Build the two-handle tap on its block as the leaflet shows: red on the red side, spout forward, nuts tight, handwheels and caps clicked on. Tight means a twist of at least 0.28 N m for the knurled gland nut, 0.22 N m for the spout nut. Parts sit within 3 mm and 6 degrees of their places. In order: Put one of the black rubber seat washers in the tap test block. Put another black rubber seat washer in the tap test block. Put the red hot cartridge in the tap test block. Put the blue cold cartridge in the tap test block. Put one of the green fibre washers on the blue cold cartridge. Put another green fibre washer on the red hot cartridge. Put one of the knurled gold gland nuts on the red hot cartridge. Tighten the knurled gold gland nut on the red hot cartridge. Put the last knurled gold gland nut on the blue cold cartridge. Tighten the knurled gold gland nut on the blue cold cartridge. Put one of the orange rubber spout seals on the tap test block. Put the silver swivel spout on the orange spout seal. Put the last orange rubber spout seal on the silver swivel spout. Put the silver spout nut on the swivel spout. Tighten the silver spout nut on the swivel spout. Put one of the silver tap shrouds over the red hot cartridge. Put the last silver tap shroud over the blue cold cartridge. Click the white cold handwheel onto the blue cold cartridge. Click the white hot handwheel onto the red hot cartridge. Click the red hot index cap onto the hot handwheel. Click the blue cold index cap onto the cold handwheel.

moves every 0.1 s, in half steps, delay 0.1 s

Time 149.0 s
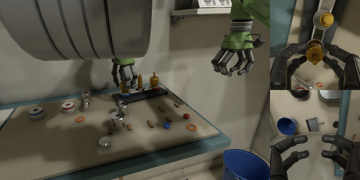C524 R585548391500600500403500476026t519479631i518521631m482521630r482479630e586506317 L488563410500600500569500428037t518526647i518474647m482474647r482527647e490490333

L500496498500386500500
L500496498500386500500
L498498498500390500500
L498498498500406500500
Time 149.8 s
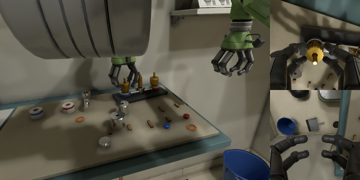C524 R585548391500600500403500476026t519479631i518521631m482521630r482479630e586506317 L488563410500600500584500554037t518526647i518474647m482474647r482527647e489488333

hold
L500498498500502500500t500494500i500506500m500506500r500494500
L498498498500506500500i500510500r500489500
L498498498502508500500t500494500i500505500m500506500r500495500
L498498498502510500500t500494500i500505500m500506500r500494500
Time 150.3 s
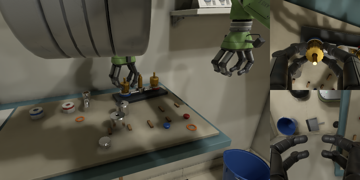C524 R585548391500600500403500476026t519479631i518521631m482521630r482479630e586506317 L488563410500600500584500554027t518522647i518478647m482477647r482522647e489488334

L501498496500518500500t500496498i500505498m500505498r500495498
L501498496500528500500t500490496i500516494m500514494r500484494
L498498498500544500500t500485493i500524489m500522490r500476489
L498498498500564500500t500483493i500526488m500523490r500475489
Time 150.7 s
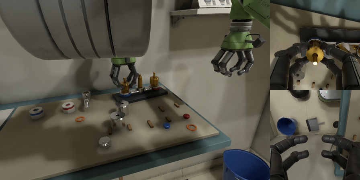C524 R585548391500600500403500476026t519479631i518521631m482521630r482479630e586506317 L488563410500600500591500542021t519518646i518481646m482482646r482518646e490489333

L500498498500586500500t499486495i500522491m500518493r500480492
L500496498500602500500t499489496i500518493m500516494r500482493
L500498498500612500500t499487494i500521491m500518492r500480491
L500498498500614500500t499485493i500524489m500521490r500477489
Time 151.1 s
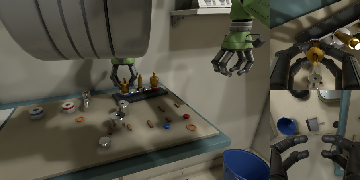C524 R585548391500600500403500476026t519479631i518521631m482521630r482479630e586506317 L488563410500600500599500484018t520516646i518483646m482484646r482516646e490491333

L501498496500612500500i500525489m500522490r500476489
L501498496500612500500
L501498496500612500500
L500498498500614498500
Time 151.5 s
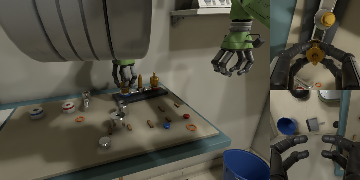C524 R585548391500600500403500476026t519479631i518521631m482521630r482479630e586506317 L488563409500600500554500416017t520516645i518483646m482484645r482516645e490494333

L501496496500614498500
L501498496500612500500
L501498496500612500500
L501498496500614500500
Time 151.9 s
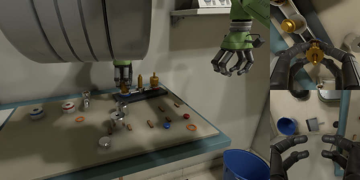C524 R585548391500600500403500476026t519479631i518521631m482521630r482479630e586506317 L487563410501600500474501403017t520516645i518483646m482484645r482516645e490498332

L501498496500614500500
L501498496500612500500
L501498496500612500500
L501496496500614500500
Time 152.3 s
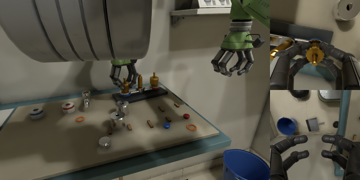C524 R585548391500600500403500476026t519479631i518521631m482521630r482479630e586506317 L487563410501600500411501454017t520516645i518483646m482484645r482516646e490501332

L499498496500614502500
L499498496500612500500
L499498496500612500500
L499498496500610500500
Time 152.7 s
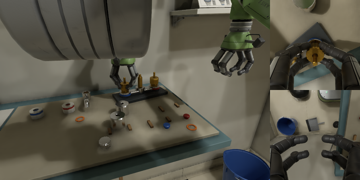C524 R585548391500600500403500476026t519479631i518521631m482521630r482479630e586506317 L487563410500600499406501535017t520516645i518483646m482484645r482516646e490503333

L499498496500594500500
L498498498500572500500
L498498498500542500500
hold
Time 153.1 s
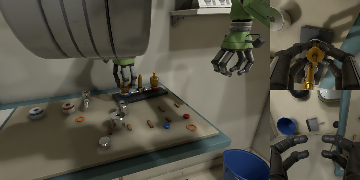C524 R585548391500600500403500476026t519479631i518521631m482521630r482479630e586506317 L487563410500600499449501586017t520516645i518483646m482485645r482516646e490505333

hold
hold
L498498498500516500500
L498498498502532500500
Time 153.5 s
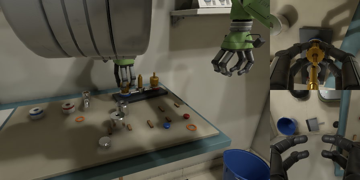C524 R585548391500600500403500476026t519479631i518521631m482521630r482479630e586506317 L487563410500600499455501589017t520516645i518483646m482485645r482516646e490506333

L498498498502544500500
L498498498500550500500
L498498498500550500500
L498498498500544500500
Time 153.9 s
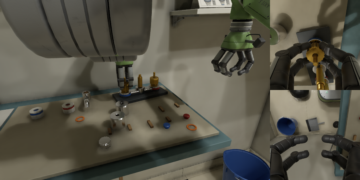C524 R585548391500600500403500476026t519479631i518521631m482521630r482479630e586506317 L488563410500600499481501598016t521515645i518483646m482485645r482516645e490507333

L498498498500528500500
hold
hold
R496496497500496500500t500497500i500503500m500503500r500497500 Lt498490495i500518492m500515493r500482492
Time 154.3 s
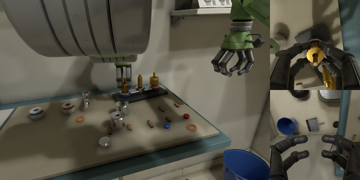C524 R585548391500600500403500476026t519479631i518521631m482521630r482479630e586506317 L488563410499600499501501600016t521515645i518483646m482486645r482516645e490507333

R492494499500490500500t500495500i500505500m500505500r500495500 Lt499496499i500507498m500505498r500494498
R484496497500480500500i500505500 Lt500501500i500499500m500499500r500501500
R478498496500472500500 L496496499t500501500i500499500m500499500r500501500
R476500496500466500500 L496492499t499502500i500499500m500499500r500501500
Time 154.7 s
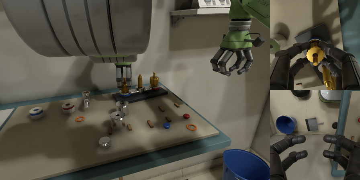C524 R583547391500600500405500468035t519474631i518525631m482525630r482475630e586505317 L488563410499600499502501600018t522516645i518482646m482485645r482517646e490507333

R476502496500464500500r500499500 L498484500500502500500t499502500i500499500m500499500r500502500
R477504494500464500500 L498468498t499506500i500495500m500494500r500506500
R477504492500464500500 L499454496502498500500t499508501i500493500m500491500r500508500
R477504490502464500500 L491454494500488500500t498506501m500491500r500506500
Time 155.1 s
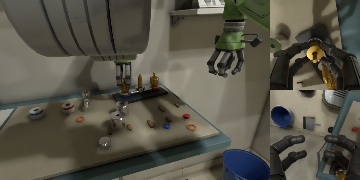C524 R578548391500600499416500445037t519474631i518526631m482526630r482474630e585504316 L487560410499600499503501600024t521519645i518479646m482481646r482520646e490506333

R476504489502464500500 L479458494500476500500i500497500m500495500
R474506489500464502500 L462466495500458500500t499502500m500499500
R473506491500464500500 L446474496498442500500
R473506491500464500500 L430480493498426500500
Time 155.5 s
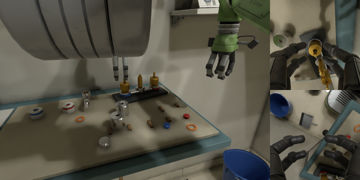C524 R573549389500600500434500425037t519474631i518526631m482526630r482474630e585504315 L483551410499600500485500599036t519526646i518474646m482473646r482526646e488502333

R476506487500466500500 L421484489500418500500
R478508486500466500500 L417488489500414500500
R479508484500466500500 L414488490500412500500m500500501
R479508484500464502500 L416490493500414500500
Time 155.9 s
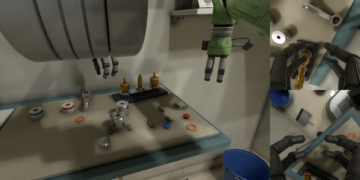C524 R568551387500600500456500410037t519474631i518526631m482526630r482474630e584504313 L467548408500600499433501574037t519527646i518474646m482474646r482526646e481497333

R478508486500464502500 L420494491500418502500
R479508484500466500500 L430494493500424502500
R481506482500466500500 L442496493500432502500
R481508482500466500500 L451500491502442502500
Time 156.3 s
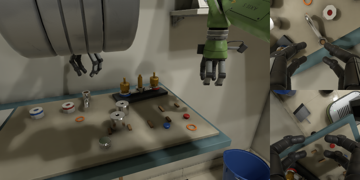C524 R563553384500600499481499402037t519474631i518526631m482526630r482474630e584504311 L450547406501600499403501522037t519527646i518474646m482473647r482526646e473493334

R481510480500466502500 L459502490502452500500
R481510480502466502500 L467502492500460500500
R482508478502466500500 L474504495500470500500
R480508478500462500500 L484506497500482500500
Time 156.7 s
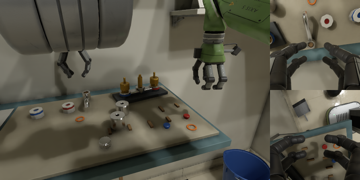C524 R559555380500600500506500400037t519474631i518526631m482526630r482474630e585505308 L440547405501600499401501484037t519527646i518474646m482473647r482526646e469491334

R476510473500458500500 L492508499500490500500
R472514466500446500500
R467516457500436500500
R463520446500428502500 L501496496502500502500
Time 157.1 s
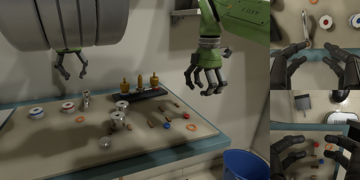C524 R554558375500600500539500408037t519474631i518526631m482526630r482474630e586505305 L438549405501600499403501475037t519527646i518474646m482473647r482526646e468490334

R463526438500424502500 L501498496
R467530439500430500500
R472530444500438500500
R477530451498448502500
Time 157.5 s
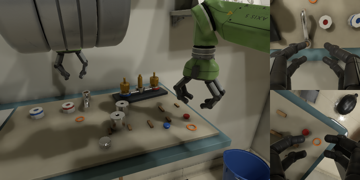C524 R546563363501600500580500440037t519474631i518526631m482526630r482474630e589505299 L438549405500600500403500475037t519527646i518474646m482473647r482526646e468491334

R481528460498458502500
R487528469500470502500
R492526476500482502500
R496520487500492502500
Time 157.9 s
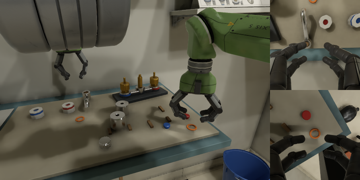C524 R542570354501600499595499469037t519474631i518526631m482526630r482474630e593506296 L438549405500600500403500475037t519527646i518474646m482473647r482526646e468491334

R501514494
R500508498
R500502498500500500500
hold
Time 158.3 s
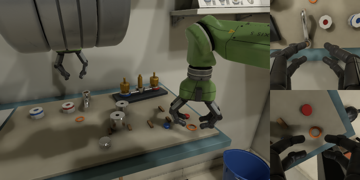C524 R541573352500600499596500473037t519474631i518526631m482526630r482474630e593508296 L438549405500600500403500475037t519527646i518474646m482473647r482526646e468491334

hold
R502500498
hold
R504500499 L502498498
L504498499
hold
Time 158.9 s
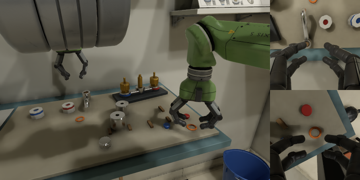C524 R542573352500600499596500473037t519474631i518526631m482526630r482474630e593508295 L438549405500600500403500475037t519527646i518474646m482473647r482526646e468491334

hold
hold
R502504498
R502512498
R503520496
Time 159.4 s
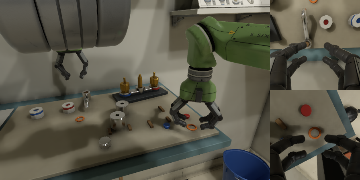C524 R542574352500600499596500473037t519474631i518526631m482526630r482474630e593508295 L438549405500600500403500475037t519527646i518474646m482473647r482526646e468491334

R502526498
R502526498
R500520498
R501514496
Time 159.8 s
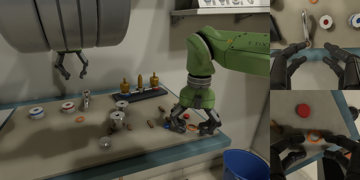C524 R542579353500600499596500473037t519474631i518526631m482526630r482474630e593510295 L438549405500600500403500475037t519527646i518474646m482473647r482526646e468491334

R500508498
R502506498
hold
Rm500501501r500500501
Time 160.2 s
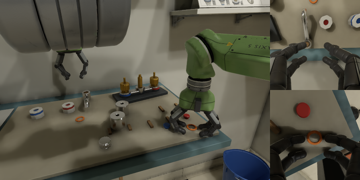C524 R542580352500600500596500473037t519474630i518526630m482526630r482474630e593510295 L438549405500600500403500475037t519527646i518474646m482473647r482526646e468491334

Ri500500501
Rt500503501i500498501m500498501r500502501
Rt500505501i500496501m500496501r500504501
Rr500505500
Rt500503500i500495500m500495500r500505500
Rt500502500i500495500m500495500r500505500
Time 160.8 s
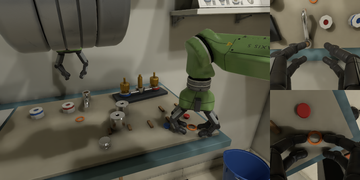C524 R542580353500600500596500473030t519478631i518524630m482523630r482477630e593510296 L438549405500600500403500475037t519527646i518474646m482473647r482526646e468491334

Ri500495500m500495500r500504500
Rt500499500i500498500m500499500r500501500
Rt500501499i500495498m500498499r500503498
R501504496 L500498498
R500500498t500503499i500494498m500497499r500505498
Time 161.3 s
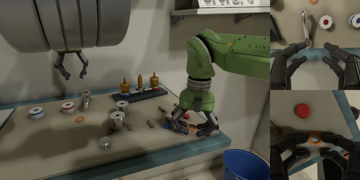C524 R542580353500600500596500473026t519478630i518521630m482518630r482482630e593510295 L438549405500600500403500475037t519527646i518474646m482473647r482526646e468491334

R500494498i500494499m500496499
R499482496
R498470498t500505499i500493498m500497499r500502500
R494464511500506500500t500506498i500492497m500496499r500503500
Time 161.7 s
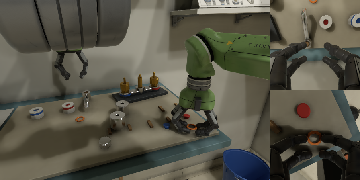C524 R542579352500600499596500473025t519478630i518520630m482514629r482486628e593510295 L438549405500600500403500475037t519527646i518474646m482473647r482526646e468491334

R485464524500510500500t500507498i500491497m500496499r500504500
R474462540500516500500t500508497i500489496m500496499r500504499
R468464551500520500500m500497498r500503498
R460462562500524500500t500506497i500491496m500501500r500500499
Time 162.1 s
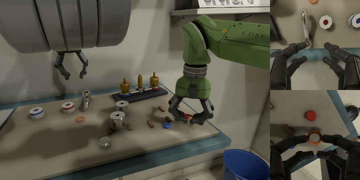C524 R539571357500600499594500466025t519479631i518520631m482510628r482490628e590508300 L438549405500600500403500475037t519527646i518474646m482473647r482526646e468491334

R453462567500526500500t500505497i500492497m500503501r500497501
R446456573502530500500t500504498i500494498r500496503
R442454581502534500500i500495498m500504502r500496502
R439456590500536500500t500503498r500497502
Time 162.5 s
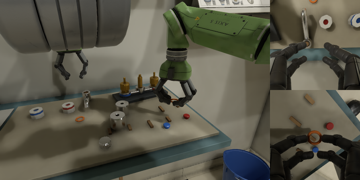C524 R528563372500600499586500448025t519479631i518520631m482512628r482489628e578507313 L438549405500600500403500475037t519527646i518474646m482473647r482526646e468491334

R438460596502538500500i500496498
R437460598502538500500t500502499i500496499m500502501r500498501
R439462597502538500500
R447466588504534503500i500497499
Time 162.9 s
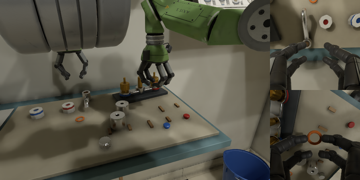C524 R515555392501600498568498427025t519479631i518520631m482514629r482486630e562501333 L438549405500600500403500475037t519527646i518474646m482473647r482526646e468491333

R456472575504530503500
R460478562504526503500i500497498
R464484552504522503500t500503498i500496498m500499500r500501500
R475496538502518502500t500504498i500495498
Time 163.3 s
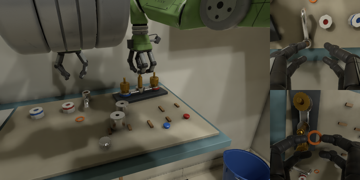C524 R504549409501600499550498413025t519479631i518520631m482515630r482485630e551493348 L438549405500600500403500475037t519527646i518474646m482473647r482526646e468491333

R485506526502512502500i500494498m500498499r500502499
R495512513
R501512504502502500500
Re500528502
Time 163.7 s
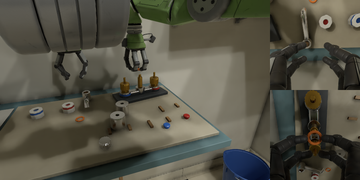C524 R499549415500600499541499409025t519479631i518520631m482514629r482487629e547490354 L438549405500600500403500475037t519527646i518474646m482473647r482526646e468491333

R503502496
R503500496502500502500i500495497m500501500r500499500
Ri500495498
Rt500503499
